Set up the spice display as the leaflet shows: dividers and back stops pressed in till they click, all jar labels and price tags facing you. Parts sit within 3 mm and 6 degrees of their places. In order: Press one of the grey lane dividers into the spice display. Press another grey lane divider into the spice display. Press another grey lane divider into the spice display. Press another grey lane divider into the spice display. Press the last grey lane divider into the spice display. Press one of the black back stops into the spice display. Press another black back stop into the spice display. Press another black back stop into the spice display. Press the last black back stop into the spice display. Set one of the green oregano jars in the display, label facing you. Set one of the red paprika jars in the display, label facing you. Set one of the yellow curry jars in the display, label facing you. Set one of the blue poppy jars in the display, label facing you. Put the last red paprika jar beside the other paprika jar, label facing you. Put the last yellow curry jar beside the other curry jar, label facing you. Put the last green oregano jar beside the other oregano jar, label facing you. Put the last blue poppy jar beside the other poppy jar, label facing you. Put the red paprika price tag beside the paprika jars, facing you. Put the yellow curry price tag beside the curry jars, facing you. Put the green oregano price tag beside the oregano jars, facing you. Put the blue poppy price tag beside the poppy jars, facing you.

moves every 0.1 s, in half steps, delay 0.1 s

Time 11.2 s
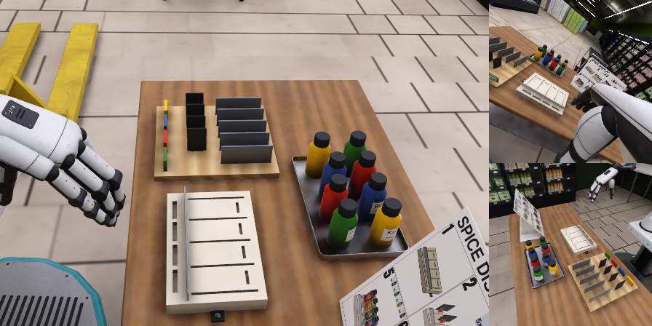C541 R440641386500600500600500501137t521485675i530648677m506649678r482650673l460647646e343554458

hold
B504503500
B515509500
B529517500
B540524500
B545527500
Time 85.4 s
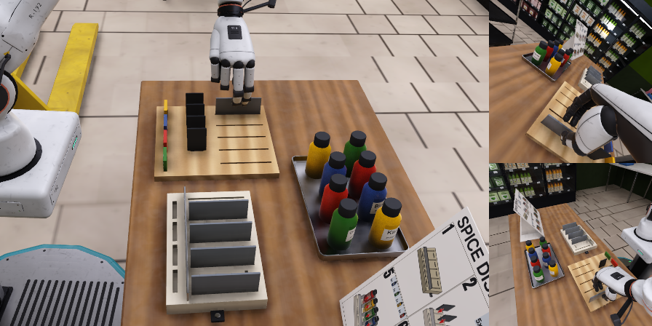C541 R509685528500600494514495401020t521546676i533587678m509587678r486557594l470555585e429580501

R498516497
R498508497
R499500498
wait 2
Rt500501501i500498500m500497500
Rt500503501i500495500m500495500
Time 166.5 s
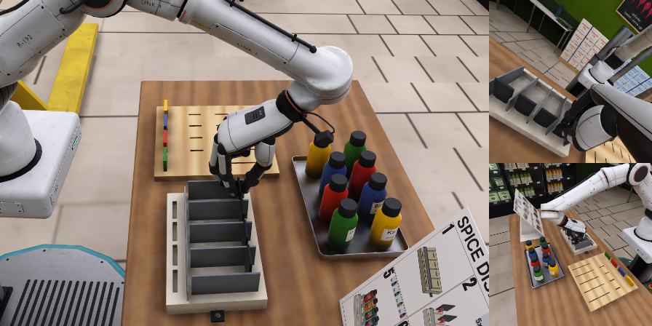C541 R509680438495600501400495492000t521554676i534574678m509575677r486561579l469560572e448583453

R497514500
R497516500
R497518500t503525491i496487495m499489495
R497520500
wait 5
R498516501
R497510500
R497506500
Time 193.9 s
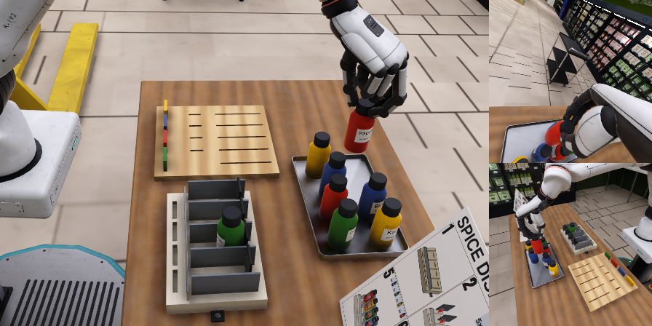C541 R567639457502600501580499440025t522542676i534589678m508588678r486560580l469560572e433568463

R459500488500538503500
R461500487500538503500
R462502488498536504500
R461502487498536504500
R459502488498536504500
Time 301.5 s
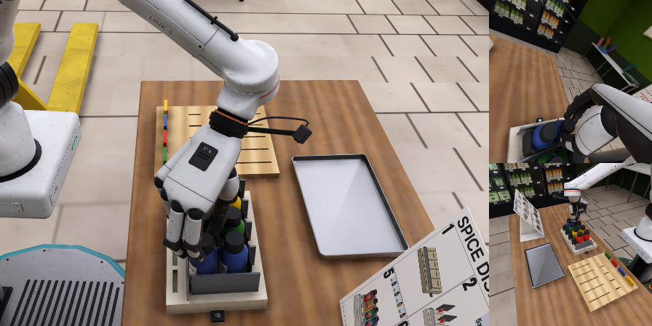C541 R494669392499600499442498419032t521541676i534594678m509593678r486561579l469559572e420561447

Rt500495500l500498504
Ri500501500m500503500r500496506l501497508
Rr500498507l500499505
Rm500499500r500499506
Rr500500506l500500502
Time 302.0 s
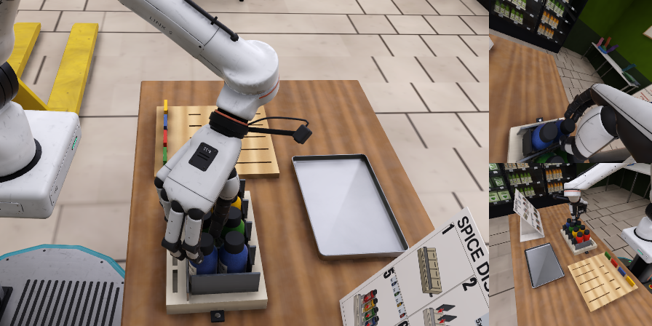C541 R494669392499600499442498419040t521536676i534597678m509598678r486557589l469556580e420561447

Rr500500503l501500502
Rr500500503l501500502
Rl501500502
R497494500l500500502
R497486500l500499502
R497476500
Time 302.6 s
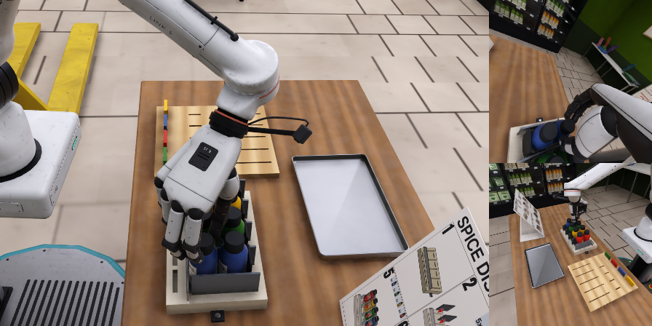C541 R494668391499600499442498419040t521536676i534597678m509597678r486557594l470556584e419561447

R497468500
R497464500502506499500
R492466499504516495500
R489474498506524491500
R484482499506528488500
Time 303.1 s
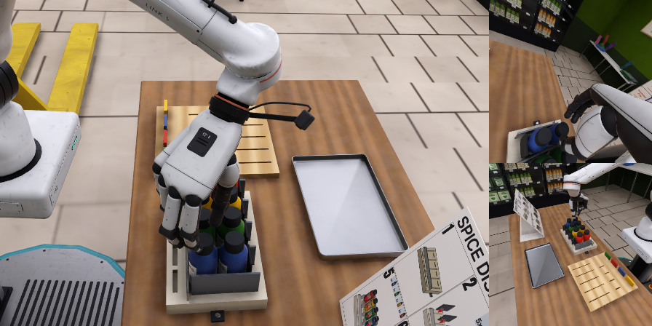C541 R493660391501600501436501424040t521536676i534597678m509597678r486557594l470555585e416560447

R484488499508530487500
R486490498508530487500
R486492498507532490500
R484492499507532490500
R484492499506532488500
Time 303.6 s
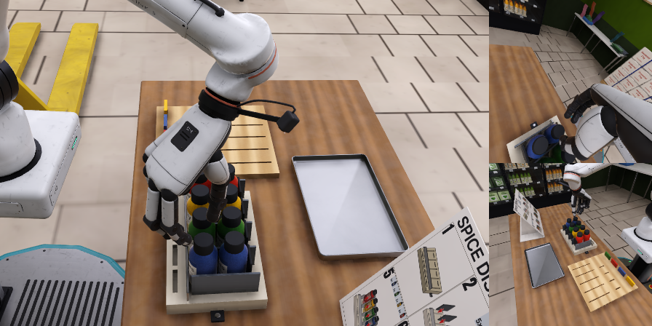C541 R490657391514599505417514446040t521536676i534597678m509597678r486557594l470555585e413559445

R483492500508530487500
R486492501509528488500
R486492501507528490500
R488492501506526491500
R488494501504522492500
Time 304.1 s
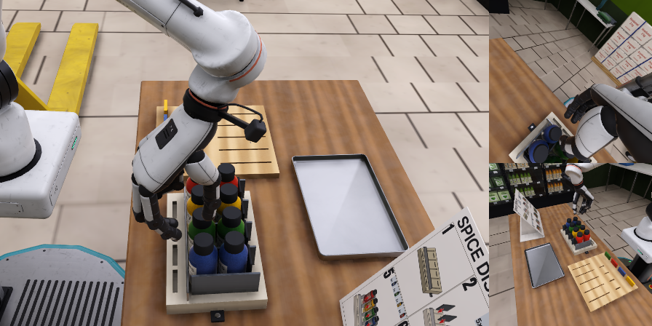C541 R487655391526596505408527472040t521536676i534597678m509597678r486557594l470555585e409557445

R490494500504518492500
R492494499505516494500
R493496500504514495500
R494496502502512496500
hold
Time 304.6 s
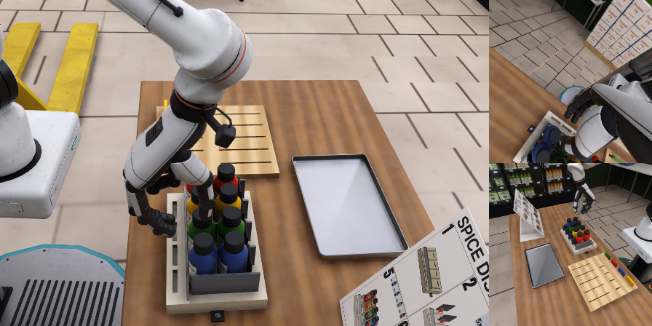C541 R486654391533594504406533488040t521536676i534597678m509597678r486557594l470555585e406556444

R497498500502502499500
hold
hold
hold
B499503500
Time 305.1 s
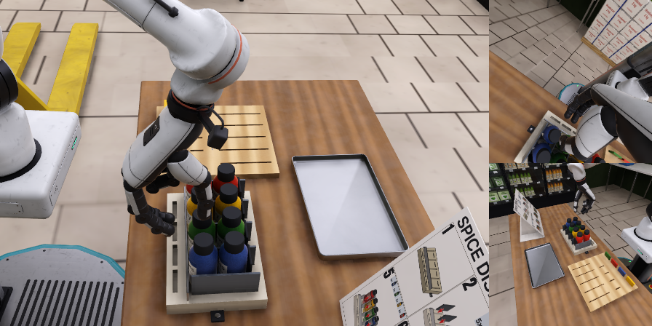C541 R486654391534594504407534490040t521536676i534597678m509597678r486557594l470555585e406556444

B497512500
B494525500
B491539500
B489549500
B488556499
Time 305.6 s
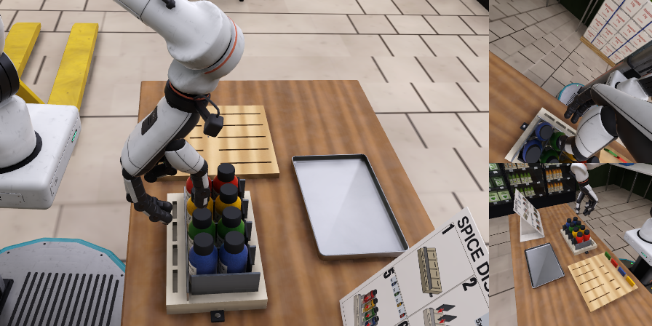C541 R483654404534594504407534490040t521536676i534597678m509597678r486557594l470555585e403556460

B487560499
B487559500
B487557500
B488551500
B490542500
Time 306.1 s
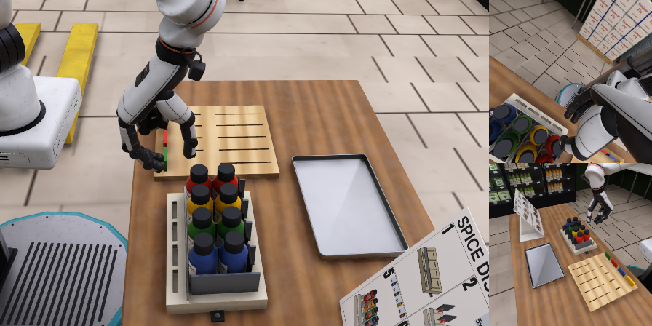C541 R475654435534594503407534490040t521536676i534597678m509597678r486557594l470555585e396556491

B493531500
B496519500
hold
hold
hold
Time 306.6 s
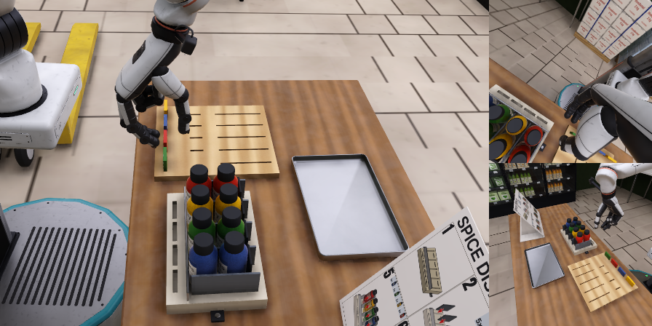C541 R473654447534594503407534490040t521536676i534597678m509597678r486557594l470555585e393556500

hold
hold
Rt501502500i498497500m498497500
Rm498495499
hold
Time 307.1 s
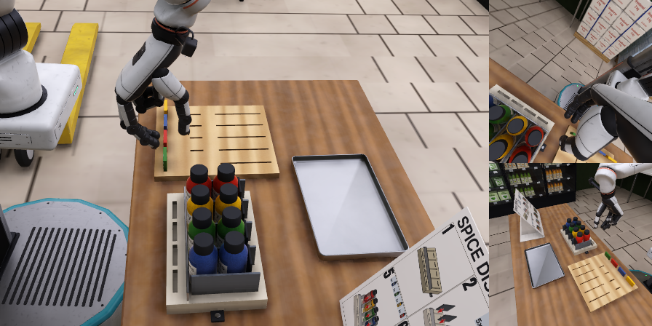C541 R473654446534594504407534490036t521537676i532595678m507594678r486557594l470555585e393556500

Ri499497500m499495499
Rm499495499
Ri500497500
Ri500497500m499495499
Ri500496500m499495499
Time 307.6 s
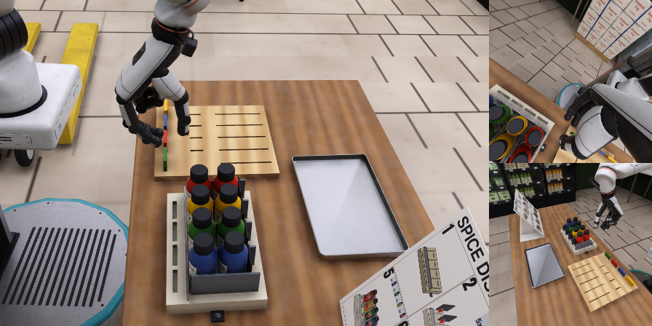C541 R473654446534594504407534490030t522538676i531591678m506588676r486557594l470555585e393556500

Ri499496500
Ri499495499m500495499
Ri499495498m501495498
Ri500495498m501495498
R498500501i500492498m501492497
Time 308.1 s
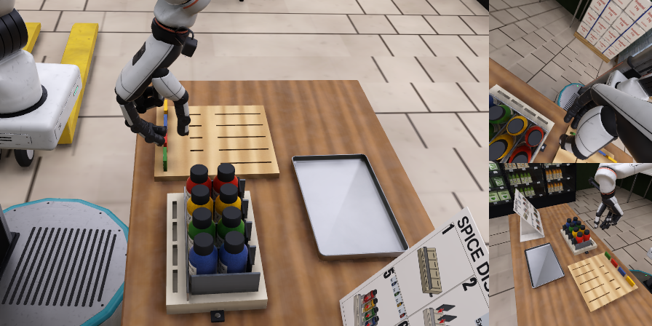C541 R473654446534594504407534490022t522538676i530584677m506580674r486557594l470555585e393556500

R495504511m500492498
R493508520i499493498m500492497
R491510529i499493498m500495498
R490514537i499493498
R489520545500500503500i499493498
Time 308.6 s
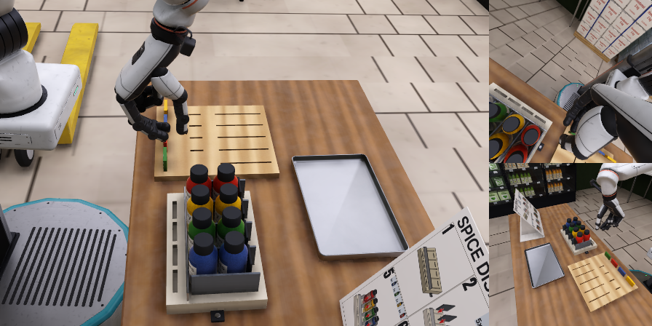C541 R471657452534594503407534490011t522538676i529572673m506569670r486557594l470555585e391555502

R486522552
R482526560
R478528568501500502500
R479528573
R481530571501498502500
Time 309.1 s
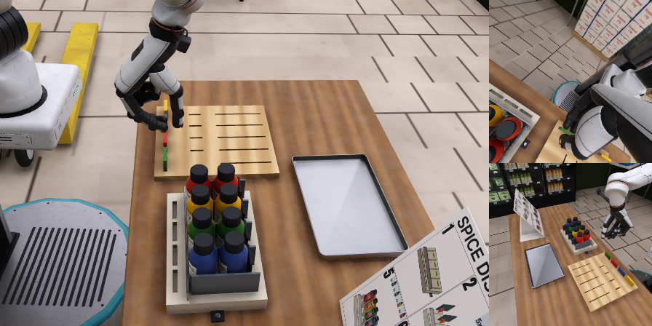C541 R467664467532595503406533490009t522538676i529567672m506569670r486557594l470555585e386554507

R481532566502498503500
R484536559502500503500
R489540545
R492542536
R493544525
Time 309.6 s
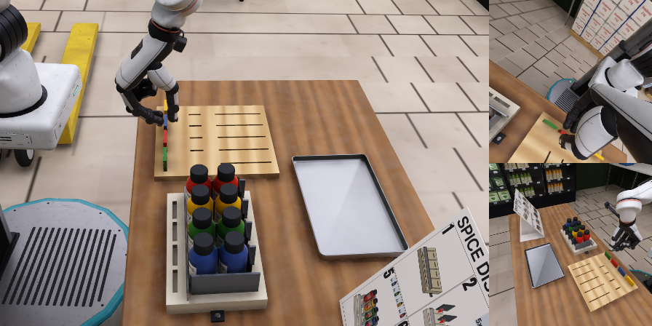C541 R463674483531595503405531490009t522538676i529567672m506569670r486557594l470555585e386554509

R495542516
R495536511
R499530508
R499524506
R498518504
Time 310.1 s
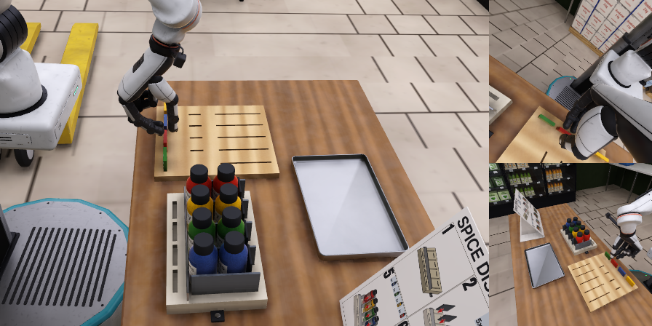C541 R463684487531595503405531490009t522538676i529567672m506569670r486557594l470555585e391555509

R497508502
hold
hold
hold
hold
hold
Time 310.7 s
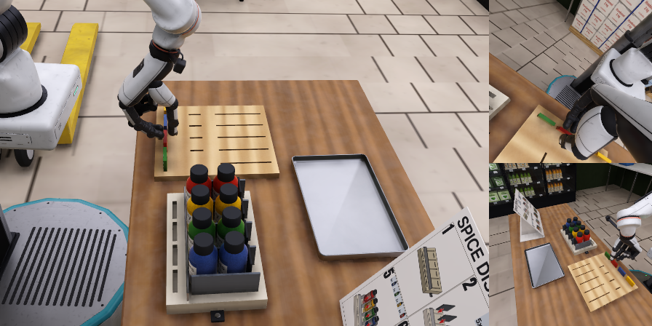C541 R463686487531595504405531490009t522538676i529567672m506569670r486557594l470555585e391555509

hold
R502500499
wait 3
Rt498490501i500496498m500495496
hold
Ri500497498m501496496
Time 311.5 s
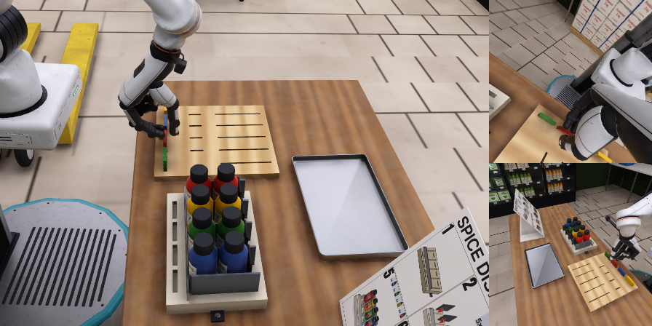C541 R463686487531595504405531490013t520530677i529564670m506564667r486557594l470555585e391555509

Rt500497500i500499498m501498498
Ri500499498
Rt500499500i500498498
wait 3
R494502499
R492506499499500498500
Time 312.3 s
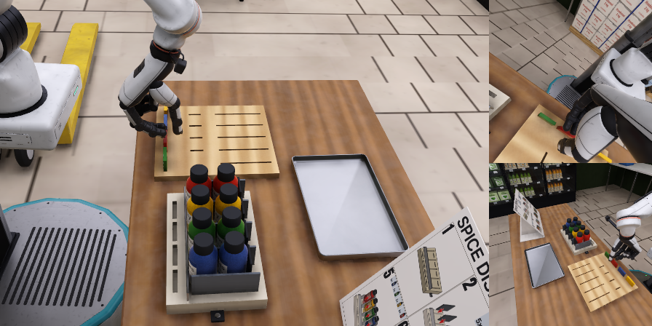C541 R463686487531595504405531490013t520528677i529561667m507563665r486557594l470555585e391555509

R492510499499500496500
R490514500501500494500
R489516498
R489516498500500497500
R493516500500500497500
